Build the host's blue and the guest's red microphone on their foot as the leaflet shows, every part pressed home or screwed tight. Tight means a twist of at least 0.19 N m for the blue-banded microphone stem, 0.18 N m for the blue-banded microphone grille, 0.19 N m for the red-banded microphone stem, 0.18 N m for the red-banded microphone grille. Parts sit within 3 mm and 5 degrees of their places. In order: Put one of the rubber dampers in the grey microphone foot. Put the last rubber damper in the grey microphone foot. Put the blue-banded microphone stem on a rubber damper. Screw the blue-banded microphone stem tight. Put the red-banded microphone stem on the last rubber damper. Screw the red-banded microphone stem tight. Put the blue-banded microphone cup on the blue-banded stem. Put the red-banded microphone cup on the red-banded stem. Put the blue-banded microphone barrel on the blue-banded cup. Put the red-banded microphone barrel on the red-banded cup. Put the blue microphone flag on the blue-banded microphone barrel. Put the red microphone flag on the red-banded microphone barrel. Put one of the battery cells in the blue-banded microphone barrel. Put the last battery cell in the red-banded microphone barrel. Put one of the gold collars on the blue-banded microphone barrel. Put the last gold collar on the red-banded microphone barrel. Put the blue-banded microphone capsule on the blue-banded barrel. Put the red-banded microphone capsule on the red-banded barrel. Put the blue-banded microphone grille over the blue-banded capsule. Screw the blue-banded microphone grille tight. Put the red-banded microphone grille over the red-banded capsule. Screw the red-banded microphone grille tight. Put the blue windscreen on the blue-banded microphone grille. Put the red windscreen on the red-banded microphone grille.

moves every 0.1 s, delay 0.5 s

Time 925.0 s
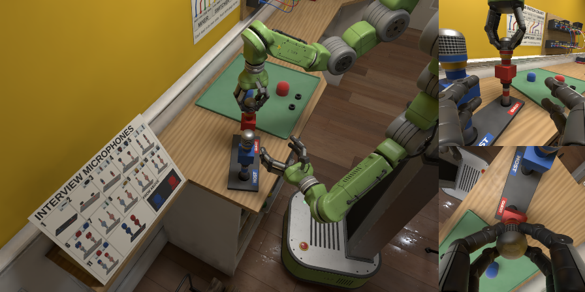C550 R524683448500600500401500486017t519484645i518517645m482517645r482483646e593649470 L547701415454499589589500546097t518556647i518443647m482444647r482556647e630661396

Rt499513494i502479491m502479491r502523490
Rt499516493i502476489m502476489r502526488
R501500500500500500500i502474488m502475489r502527487 L501499500
Ri502474487m502475488r502527487
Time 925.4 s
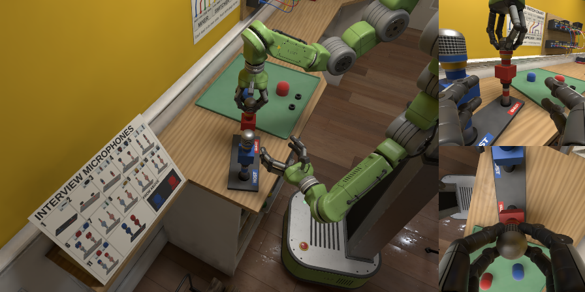C550 R524683448500600500401500516018t519483645i518517645m482517645r482483646e593649470 L547701415454499589589500546097t518556647i518443647m482444647r482556647e630660396

Ri502474487m502475488r502527487 L501499500
Ri502474488m502475488r502527487
Ri502475488m502475489r502527487
Ri502475488m502475489r502527487 L501499500
Ri502475488m502475489r502527487
Ri502475488m502475489r502527487
Rt499516492i502475488m502475489r502527487
Rt499511495i501483493m502483493r502518492 Lt500502500i500499500m500498500r500502500
Rt500503499i500496499m500496499r500505499
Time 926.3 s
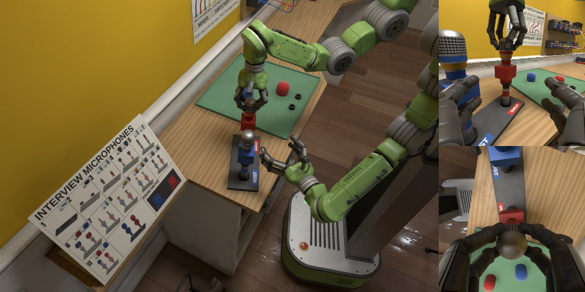C550 R524683448500600499401500517018t519483645i518517645m482517645r482482646e593649470 L548700415454499589589500546098t518557647i518443647m482443647r482556647e630660396

R501499500t500499500i500501500m500501500r500499500
Rt500499500i500501500m500501500r500499500
Rt500498500i500501500m500501500r500499500
Rt500498500i500502500m500502500r500498500
Rt499492500i500507500m500507500r500493500
Rt499489501i500511500m500511500r500489500
Rt499492501
Ri500505501m500505501r500496501
R501499501500498500500r500499500 L501499501
R502498501500491500500m500499500r500501500 L502500503
